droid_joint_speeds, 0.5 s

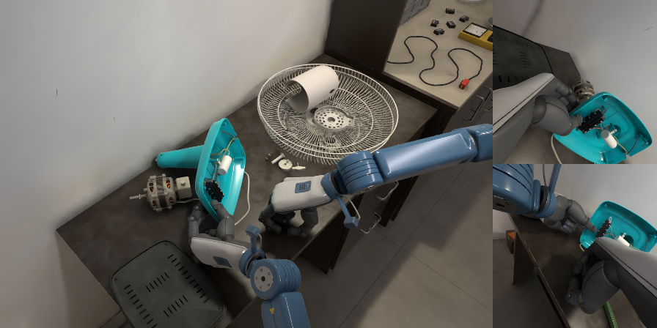R joints 37 44 -65 117 31 -55 40, 617 -66 748, 2 13 -99, 85 53 9, 4, tips 24 48 154, 26 84 156, 9 62 104, -14 58 92, -30 56 84. L joints 6 11 -30 106 -30 -46 143, 776 46 816, 76 -62 -18, -55 -77 32, 4, tips 22 -56 175, 33 -82 177, 9 -81 177, -14 -61 80, -31 -59 72. Torso joints 363. Camera 324 402 1636, 45 -48 -75, -72 -69 2

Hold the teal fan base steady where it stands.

[0.06, 0.03, -0.04, -0.03, 0.13, 0.09, -0.13, 0.96, 0.000, 0.001, 0.002, -0.002, 0.002, 0.000, 0.000, 0.000, 0.000, -0.002, -0.001, 0.002, 0.000, 0.000, 0.000, 0.00, 0.00, 0.00, 0.00, 0.00, 0.00, 0.00, 1.00, 0.002, -0.002, -0.001, 0.000, 0.000, 0.000, 0.000, 0.000, 0.000, 0.000, 0.000, 0.000, 0.000, 0.000, 0.000, 0.001]
